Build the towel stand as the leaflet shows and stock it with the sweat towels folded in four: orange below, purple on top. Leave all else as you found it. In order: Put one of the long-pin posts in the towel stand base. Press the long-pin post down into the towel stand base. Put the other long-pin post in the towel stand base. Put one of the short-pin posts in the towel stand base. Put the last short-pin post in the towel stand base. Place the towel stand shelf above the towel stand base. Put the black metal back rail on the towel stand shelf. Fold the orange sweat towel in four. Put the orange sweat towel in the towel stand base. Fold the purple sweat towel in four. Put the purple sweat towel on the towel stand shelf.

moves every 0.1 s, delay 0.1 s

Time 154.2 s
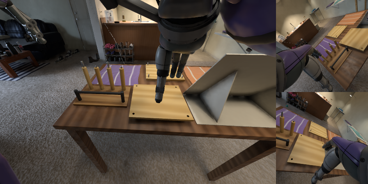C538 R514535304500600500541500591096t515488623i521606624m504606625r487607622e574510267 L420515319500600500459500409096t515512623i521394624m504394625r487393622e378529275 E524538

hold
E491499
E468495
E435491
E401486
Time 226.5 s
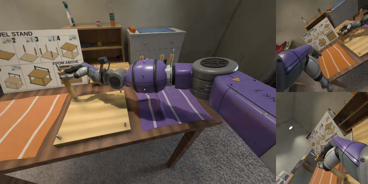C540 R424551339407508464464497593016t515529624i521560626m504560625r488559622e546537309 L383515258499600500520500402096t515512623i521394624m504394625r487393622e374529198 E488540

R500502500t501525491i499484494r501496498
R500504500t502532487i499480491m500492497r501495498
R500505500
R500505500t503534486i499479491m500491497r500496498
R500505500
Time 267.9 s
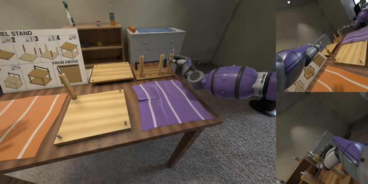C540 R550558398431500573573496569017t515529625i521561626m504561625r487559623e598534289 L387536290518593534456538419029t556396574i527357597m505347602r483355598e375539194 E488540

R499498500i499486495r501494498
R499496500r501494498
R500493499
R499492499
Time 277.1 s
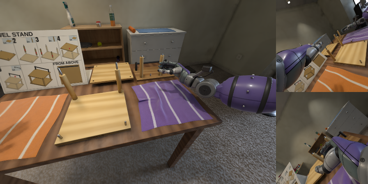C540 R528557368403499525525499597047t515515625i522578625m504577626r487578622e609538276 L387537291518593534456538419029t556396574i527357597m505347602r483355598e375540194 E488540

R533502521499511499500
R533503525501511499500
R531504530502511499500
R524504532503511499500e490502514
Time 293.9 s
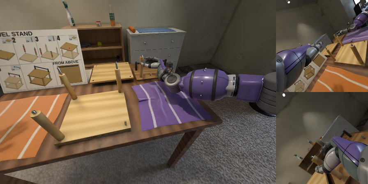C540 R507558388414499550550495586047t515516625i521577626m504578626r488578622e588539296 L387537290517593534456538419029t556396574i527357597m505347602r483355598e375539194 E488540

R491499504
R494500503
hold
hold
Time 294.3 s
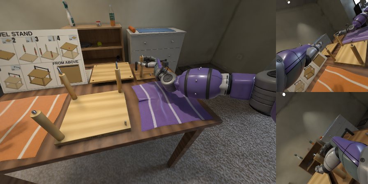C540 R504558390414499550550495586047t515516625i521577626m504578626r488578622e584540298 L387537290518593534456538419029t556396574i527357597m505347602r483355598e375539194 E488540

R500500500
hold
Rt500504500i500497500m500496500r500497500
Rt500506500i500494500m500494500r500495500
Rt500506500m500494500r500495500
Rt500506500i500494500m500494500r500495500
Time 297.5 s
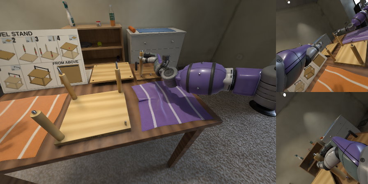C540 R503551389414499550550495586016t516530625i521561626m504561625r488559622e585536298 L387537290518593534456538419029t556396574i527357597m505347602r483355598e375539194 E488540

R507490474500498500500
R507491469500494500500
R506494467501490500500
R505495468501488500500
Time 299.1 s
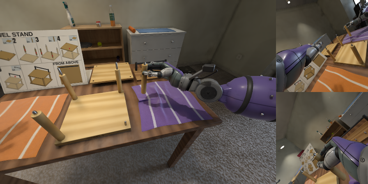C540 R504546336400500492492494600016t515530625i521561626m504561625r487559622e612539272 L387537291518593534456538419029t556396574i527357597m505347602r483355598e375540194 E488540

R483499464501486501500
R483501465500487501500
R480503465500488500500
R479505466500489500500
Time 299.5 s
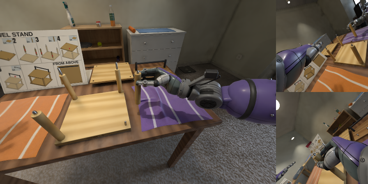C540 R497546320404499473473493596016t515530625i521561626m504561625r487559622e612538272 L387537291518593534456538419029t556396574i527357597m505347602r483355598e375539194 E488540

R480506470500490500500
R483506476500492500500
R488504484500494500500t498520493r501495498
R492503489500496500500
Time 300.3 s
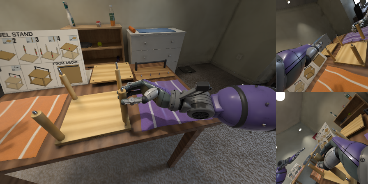C540 R487549304410499457457494590016t515530625i521561626m504561625r487559622e608540277 L387537291518593534456538419029t556396574i527357597m505347602r483355598e375539194 E488540

R499502500501500499500
R498503500502500499500
R498503500
R499502500
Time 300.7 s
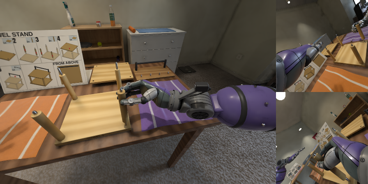C540 R486550304410501457457493590016t515530625i521561626m504561625r487559622e608541277 L387537291518593534456538419029t556396574i527357597m505347602r483355598e375539194 E488540

R500502500
R500503500
R500504500
R500504500
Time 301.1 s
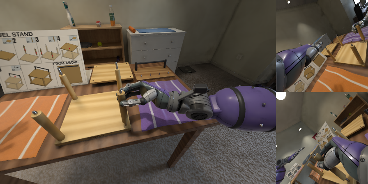C540 R486551304410501457457492590016t515530625i521561626m504561625r487559622e607541277 L387537291518593534456538419029t556396574i527357597m505347602r483355598e375539194 E488540

R500504500
R500505500
R500506500
R500506500
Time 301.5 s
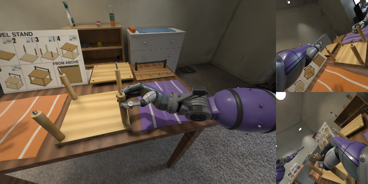C540 R486553304410501457457492590016t515530625i521561626m504561625r487559622e607542278 L387537291518593534456538419029t556396574i527357597m505347602r483355598e375539194 E488540

R500506500
R500506500
R500507500t497519494m500497499e499499503
R500507500
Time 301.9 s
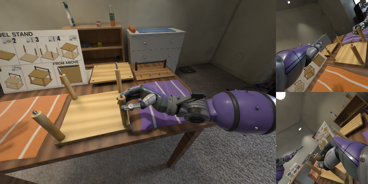C540 R486555304410501457457492590016t515530625i521561626m504561625r487559622e607543278 L387537291518593534456538419029t556396574i527357597m505347602r483355598e375539194 E488540

R500505500
R500503500
hold
R500502500500500500500
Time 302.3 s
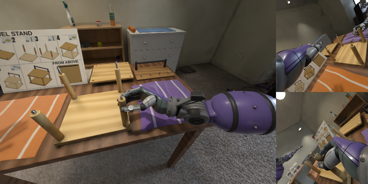C540 R486556304410500457457492590016t515530625i521561626m504561626r487559622e607542278 L387536290518593534456538419029t556396574i527357597m505347602r483355598e375539194 E488540

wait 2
Rt498515496i499492498m500498499r501496498
R500501500t499505499i500497499m500499500r500499499
Rt500499500i500501500m500501500r500501500
Rt500499500m500501500r500501500
R501500500t500499500i500502500m500502500r500502500
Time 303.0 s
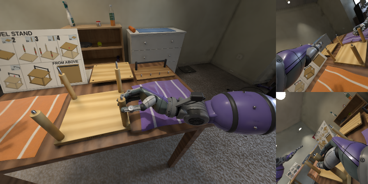C540 R486557303410500457457492590019t515528625i521563626m504562626r487560622e607542278 L387536290518593534456538419029t556396574i527357597m505347602r483355598e375539194 E488540

Rt500498500i500502500m500503500r500503500
Rt500495500i500506500m500507500r500507500
Rt500491500i500510500m500511500r500513500
Rt500490500i500512500m500513500r500514500
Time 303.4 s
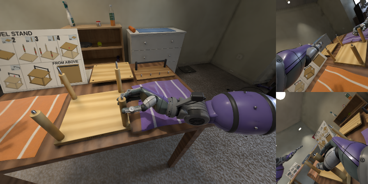C540 R486557303410501457457492590028t515524625i521567626m504567626r487566622e607542278 L387536290518593534456538419029t556396574i527357597m505347602r483355598e375539194 E488540

Rt500493499r500510500
hold
R500500501
R505499505
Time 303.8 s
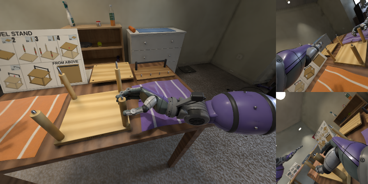C540 R486556304410501457457492590047t515516624i521577626m504578626r487578622e607542278 L387536290518593534456538419029t556396574i527357597m505347602r483355598e375539194 E488540

R513496509
R521494515
R527494519500501500500
R529493522499505500500
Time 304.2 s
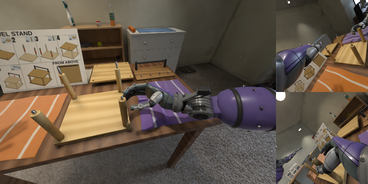C540 R493555308410501457457492590047t515516624i521577626m504578626r487578622e609538276 L387536290518593534456538419029t556396574i527357597m505347602r483355598e375539194 E488540

R529492523498510500500
R528491523498513500500
R527490523498514500500
R526491522498514500500
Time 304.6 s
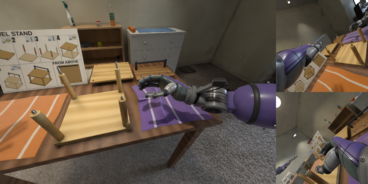C540 R506551320404500474474495596047t515516624i521577626m504578626r487578622e615535266 L387536290518593534456538419029t556396574i527357597m505347602r483355598e375539194 E488540

R526491521498514499500
R527489521497514499500
R526488521497513500500
R522489520498512500500
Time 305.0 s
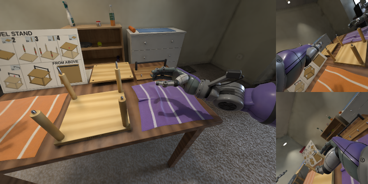C540 R517546329400500493493499600047t515516624i521577626m504578626r487578622e619534259 L387536290518593534456538419029t556396574i527357597m505347602r483355598e375539194 E488540

R518491517499510500500
R513493512499508500500
R509495509499506500500
R505498505
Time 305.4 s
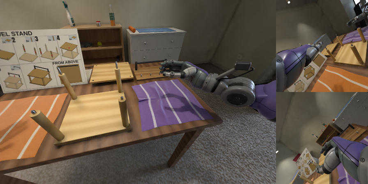C540 R523543335400500505505500600047t515516624i521577626m504578626r487578622e620533256 L387536290518593534456538419029t556396574i527357597m505347602r483355598e375539194 E488540

hold
hold
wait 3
R500499501
hold
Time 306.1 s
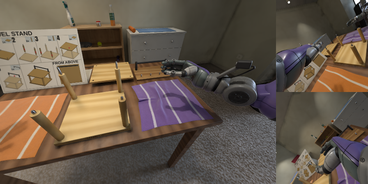C540 R524543336400500506506500600047t515516624i521577626m504578626r487578622e620533256 L387536290518593534456538419029t556396574i527357597m505347602r483355598e375539194 E488540

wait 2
Lt502501501i500501501
Lt514512507i498507508m499504504r500501501
Lt522538524i497515515m499514512r501508508
Lt509567540i495528522m499527518r503520516
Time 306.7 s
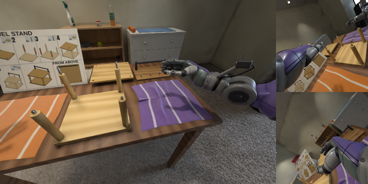C540 R524543336400500506506500600047t515516624i521577626m504578626r487578622e620533256 L387536290518593534456538419033t564403579i526361602m504349605r483356599e375539194 E488540

Lt471586543i496528518m500537517r504525517
Lt445578527m500527511r503522512
Lt453550509i499511505m500517505r502518508
Lt471525498i500505502m500508501r501512505
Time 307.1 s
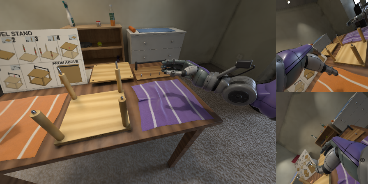C540 R524543336400500506506500600047t515516624i521577626m504578626r487578622e620533256 L387536290518593534456538419093t535496626i521391623m504387625r487384618e375539194 E488540

Lt488510497
Lt493504498
hold
Li500497499
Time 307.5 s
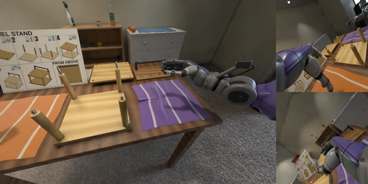C540 R524543336400500506506500600047t515516624i521577626m504578626r487578622e620533256 L387536290518593534456538419096t516513623i521397625m504394625r487393622e375539194 E488540

L500500500500501500500
L500501501
L500501501501501501500
L501502502501502501500
L501502502501503501500e500503503
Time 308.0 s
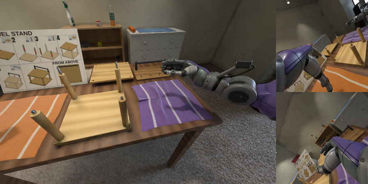C540 R524543336400500506506500600047t515516624i521577626m504578626r487578622e620533256 L387537291517592534455538419096t515512622i521395625m504394625r487393622e375539194 E488540

L501502502501503501500e499505506
L501502503502503501500e499505506
L501503504501503501500e499504506
L502501504502504502500e500503506
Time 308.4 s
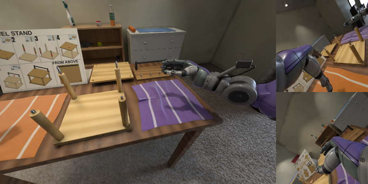C540 R524542336400500506506501600047t515516624i521577626m504578626r487578622e620533256 L388537291518592535451539422096t515512622i521395624m504393625r487393622e375540196 E488540

L503502504502504502500e500504507
L503502506502505502500e499504508
L504503507502506503500e499504509
L505501507503506503500e499504510
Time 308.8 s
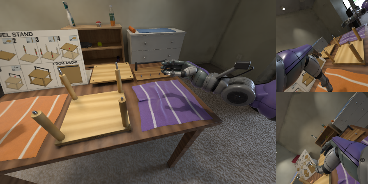C540 R524543336400500506506501600047t515516624i521577626m504578626r487578622e620533256 L389539294517592536444539427096t515512622i521395624m504393625r487393622e374543200 E488540

L505500507503506503500e499503510
L505502508503507503500e499503511
L506500509503507504500e499501512
L508500509503507505500e499500513
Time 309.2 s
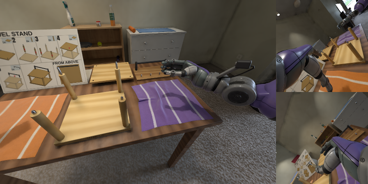C540 R524543336400500506506500600047t515516624i521577626m504578626r487578622e620533256 L391539297516591538436539434096t515512622i521395624m504393625r487393622e374543203 E488540

L508499509503508505500e499500513
L508498509503508505500e499498514
L508497510504508506500e499497514
L508496509504508507500e499495514
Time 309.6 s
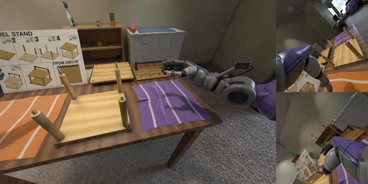C540 R524543336400500506506500600047t515516624i521577626m504578626r487578622e620533256 L395539302514590541425536445096t515512622i521395624m504393625r487393622e374543210 E488540

L508495509503509507500e499494514
L508495509503508507500e499492513
L507494509503508507500e499491512
L507493508504508508500e500490511
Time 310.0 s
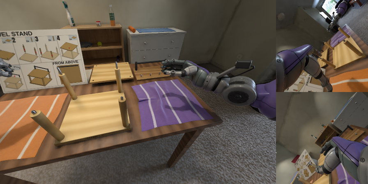C540 R524543336400500506506501600047t515516624i521577626m504578626r487578622e620533256 L397537305510590543416531455096t515512622i521395624m504393625r487393622e373540215 E488540

L506493507504508508500e500488510
L505493506503507509500e500486509
L503493506503506509500e500487508
L503491505503506509500e500486507
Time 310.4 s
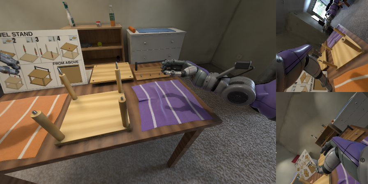C540 R524543336400500506506500600047t515516624i521577626m504578626r487578622e619533256 L400534309503588547408521467096t515512622i521395624m504393625r487393622e373534221 E488540

L502492504502506508500e500486506
L500491503502505508500e500486505
L499491502502505509500e501486504
L498492501502504508500e500486502
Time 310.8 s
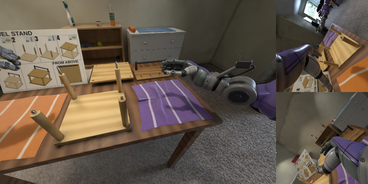C540 R524543336400500506506500600047t515516624i521577626m504578626r487578622e620533256 L400530310497587550404511475096t515512622i521395624m504393625r487393622e374529222 E488540

L498492501502504507500e500487500
Re500502500 L497492501502503507500e501489501
L497492500502503507500e502488500
Re500500500 L497493499501502507500e501489499
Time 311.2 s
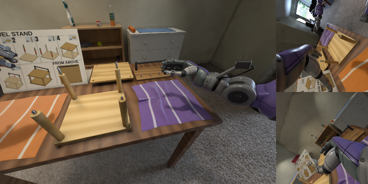C540 R524543336400500506506500600047t515516624i521577626m504578626r487578622e620533256 L399527311491585553402501481096t515512622i521395624m504393625r487393622e374524223 E488540

L497493499501502506500e501491499
L496494500501502505500e501493499
L496495499501501504500e501492498
L497496499501501504500e501493498
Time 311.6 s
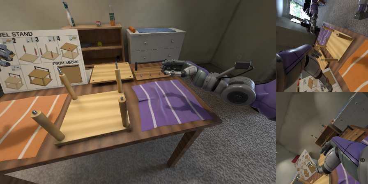C540 R524543336400500506506500600047t515516624i521577626m504578626r487578622e619533256 L397524311485582554402492484096t515512622i521395624m504393625r487393622e374521223 E488540

L497496499501501503500e501495498
L498497499e501495499
L498498499500500502500
hold
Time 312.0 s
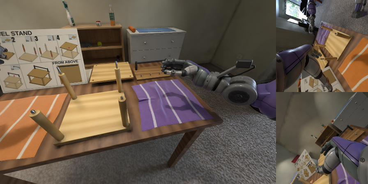C540 R524542336400500506506501600047t515516624i521577626m504578626r487578622e620533256 L396522310482581556402489485096t515512622i521395624m504393625r487393622e375517222 E488540

L500499500
hold
hold
hold
L506500506501503502500t500491502i500505501m500505500r500505500
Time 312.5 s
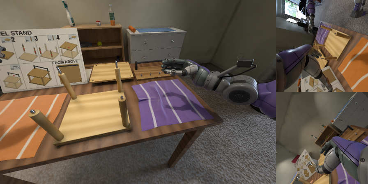C540 R524542336400500506506500600047t515516624i521577626m504578626r487578622e620533256 L396521310481581556402487485096t515512622i521395624m504393625r487393622e375516222 E488540

L513500512502505505500t500486502i500511501m500511500r500510500e502499515
L520501519502508508500t500486501i500511500m500512500r500511500
L524501522502510510500i500507499m500512500r500511500
L526501524503511511500i500508499m500512500r500511500
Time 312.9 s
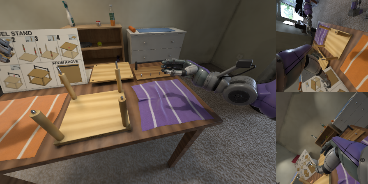C540 R524542336400500506506500600047t515516624i521577626m504578626r487578622e620533256 L401521315480579558402481491081t515501624i521407626m504403625r487403622e376516227 E488540

L525500524504511511500i500511500m500512500r500511500
L525501524503511511500t500499498i500512500m500512500r500511500
L526501523503511511500t500493500i500512500m500512500r500512500
L525502522503511510500t500487500i500512500m500512500r500512500
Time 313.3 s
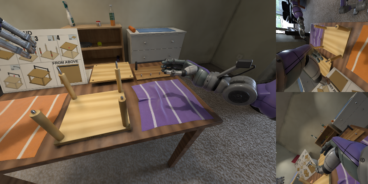C540 R524543336400500506506500600047t515516624i521577626m504578626r487578622e620533256 L411521325477572565406465506062t515496624i521418625m504419625r488417622e380513239 E488540

L522501520504511510500t500488500i500512500m500512500r500512500e512491520
L521501519504511511500t500489500i500505500m500505500r500506500
L522500520503511511500t500489500i500505500m500504500r500505500
L521501520503511511500t500496500i500501500m500501500
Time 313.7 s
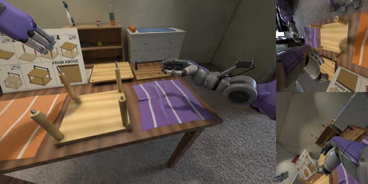C540 R524542336400500506506500600047t515516624i521577626m504578626r487578622e620533256 L422522334478565572415450519035t515482624i521432626m504432625r488431622e385509248 E488540

L520502520503511511500t500493498i500507498m500505499
L519502518503511511500t500498500i500501500m500501500
L518503517503511511500t500497500i500502500
L517503517504511511500t501488498i500506499m500503499
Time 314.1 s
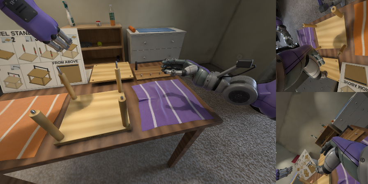C540 R524542336400500506506500600047t515516624i521577626m504578626r487578622e620533256 L431522344481558579430435530023t515474624i521436625m504435625r488433622e394506259 E488540

L516502517503511510500t500498500i500499500m500499500e514493513
L516501516503511510500
L516502515503511510500
L516507515502511511500
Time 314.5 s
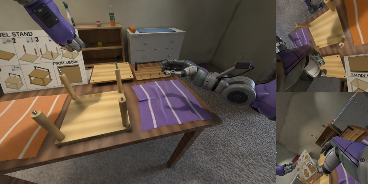C540 R524543336400500506506500600047t515516624i521577626m504578626r487578622e619533256 L438524350485552584445425537019t516470624i521436625m504435625r488433622e399506264 E488540

L516507516502511511500
L516508515502511511500
L515509514502511511500
L515511514502511511500
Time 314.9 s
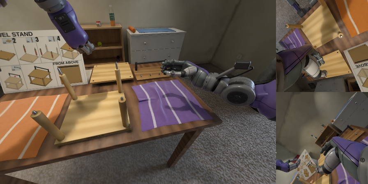C540 R524544336400500506506500600047t515516624i521577626m504578626r487578622e619533256 L446527358492548588466416542022t515472624i521435625m504434625r488433622e407505271 E488540

L514512513502511510500
L512513512502511510500
L511515512502512511500
L509516511502512511500
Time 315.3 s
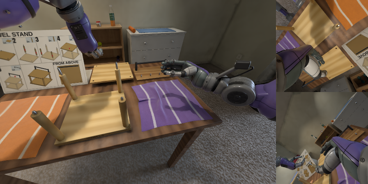C540 R524543336400500506506500600047t515516624i521577626m504578626r487578622e619533256 L451532363499544590487411544022t515472624i521435625m504434625r488433622e412507275 E488540

L506518510502511510500
L504526509501506506500e503508504
L503534508500502502500e502511505
L502536506
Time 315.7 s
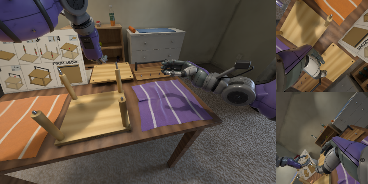C540 R524543336400500506506501600047t515516624i521577626m504578626r487578622e620533256 L454541367505543590503410543022t515472624i521435625m504434625r488433622e414510277 E488540

L501534504499500500500
L500528503
L500521503
L500510501
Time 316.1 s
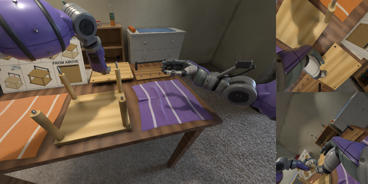C540 R524543336400500506506500600047t515516624i521577626m504578626r487578622e620533256 L455554369506544590503410544022t515472624i521435625m504434625r488433622e414515279 E488540

L500504500
hold
hold
hold
Le501490498
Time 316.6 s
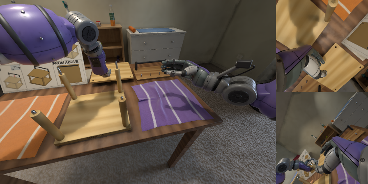C540 R524543336400500506506500600047t515516624i521577626m504578626r487578622e620533256 L455556369506544590503410544022t515472624i521435625m504434625r488433622e414517279 E488540

Le502482497
Le505478496
Le506479497
Le506481497
